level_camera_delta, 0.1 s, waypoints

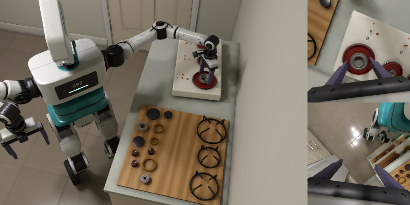R -515 1169 636, 0 100 0, 87 0 50, 128. L 303 1345 1202, 0 100 0, -37 1 93, 84. Base. Camera 1452, 0 80 60, 100 0 0

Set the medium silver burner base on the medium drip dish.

R499500500 L484474487501501500500 B500500500
